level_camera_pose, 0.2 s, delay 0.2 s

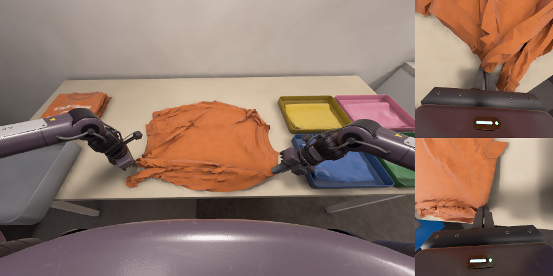R 269 568 233, -47 88 0, 86 45 -25, 2. L -326 587 277, 0 100 8, 58 7 -81, 5. Base. Head 0 55. Camera 613, -1 82 57, 100 1 0
R567642308453588500586545475002 L419647319500600508558507419005 B500500500 E500500

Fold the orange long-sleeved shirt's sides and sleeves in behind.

R567642308453588500586545475000 L419648320500600508558507419007
